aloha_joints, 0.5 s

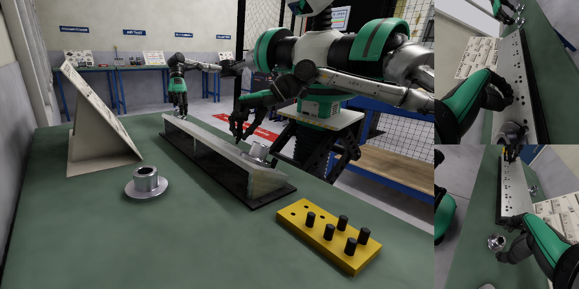R joints 10 71 4 106 103 -78 -52, 429 -343 65, -1 0 -100, 40 92 0, 58, tips 15 10 124, 24 83 126, 7 83 125, -10 40 66, -22 39 59. L joints 59 60 -57 132 58 -53 -9, 457 78 92, 43 0 -90, -31 94 -15, 5, tips 15 -36 125, 24 -54 125, 6 -59 126, -10 -42 59, -22 -41 54. Torso joints 231. Base. Camera 849 532 307, -52 -76 -38, -83 56 1
[1.024, 1.050, -0.986, 2.301, 1.009, -0.919, -0.162, 0.06, 0.015, -0.036, 0.125, 0.024, -0.054, 0.125, 0.006, -0.059, 0.126, -0.010, -0.042, 0.059, -0.022, -0.041, 0.054, 0.172, 1.243, 0.071, 1.854, 1.794, -1.364, -0.912, 0.61, 0.015, 0.010, 0.124, 0.024, 0.083, 0.126, 0.007, 0.083, 0.125, -0.010, 0.040, 0.066, -0.022, 0.039, 0.059, 0.231, 0.000, 0.000, 0.000]

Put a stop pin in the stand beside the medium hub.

[0.997, 1.069, -0.994, 2.303, 0.990, -0.889, -0.168, 0.00, 0.015, -0.041, 0.123, 0.023, -0.051, 0.125, 0.006, -0.055, 0.124, -0.010, -0.042, 0.059, -0.021, -0.041, 0.053, 0.173, 1.243, 0.071, 1.854, 1.794, -1.364, -0.912, 0.61, 0.016, 0.010, 0.124, 0.024, 0.082, 0.126, 0.007, 0.084, 0.125, -0.010, 0.040, 0.065, -0.021, 0.039, 0.059, 0.231, 0.000, 0.000, 0.000]
